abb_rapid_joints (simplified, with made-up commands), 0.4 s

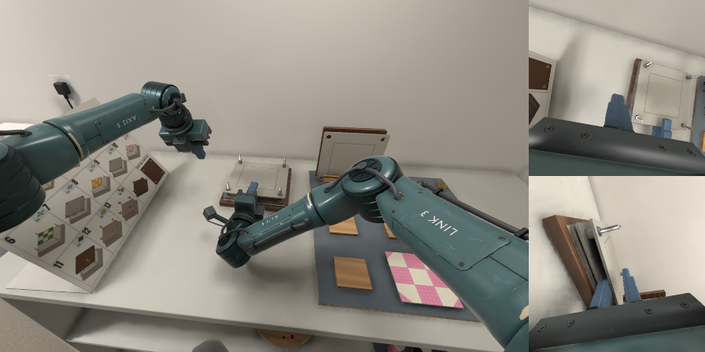R joints 78 6 -124 79 2 -95 38, 609 -88 55, 93 -35 -7, 7 -3 100, 20. L joints 90 6 -92 40 -90 64 15, 697 47 138, 37 -22 -90, -34 -94 9, 0. Torso joints 332. Base. Head -12 38. Camera 114 -17 493, 77 -16 -61, -20 -98 0
T_ROB_R: MoveAbsJ [78.0,6.0,-124.5,79.2,2.4,-95.3,37.9], v10, fine, tool0;
T_ROB_R: g_MoveTo 20.4;
T_ROB_L: MoveAbsJ [90.5,6.4,-91.8,40.3,-89.7,63.7,15.3], v10, fine, tool0;
T_ROB_L: g_MoveTo 0.0;
Set_torso [332.5];
Set_base [0.0,0.0,0.0];
Set_head [-11.5,37.8];

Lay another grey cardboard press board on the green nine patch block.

T_ROB_R: MoveAbsJ [77.8,6.0,-124.2,81.7,2.3,-97.8,37.8], v40, fine, tool0;
T_ROB_R: g_MoveTo 20.7;
Set_base [0.1,0.0,0.0];
Set_head [-11.4,37.8];
